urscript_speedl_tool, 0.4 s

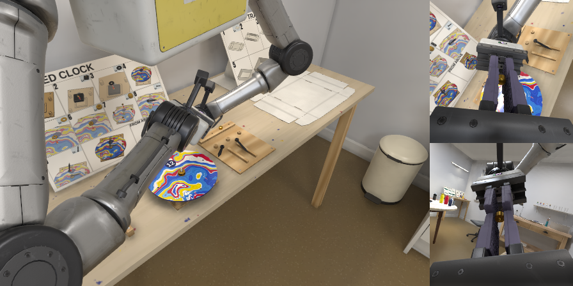R -56 425 604, -10 -50 -86, -83 -43 35, 12. L -52 404 587, 10 50 86, 83 44 -35, 12. Base. Camera 624, 1 63 78, 100 -1 0

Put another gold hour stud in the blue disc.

speedl(in_tool([0.000, 0.000, 0.000, 0.00, 0.00, 0.00]), a=5) # right
rq_move(182) # right
speedl(in_tool([0.000, -0.001, 0.000, 0.00, 0.00, 0.00]), a=5) # left
rq_move(255) # left
set_base([0.000, 0.000, 0.000])
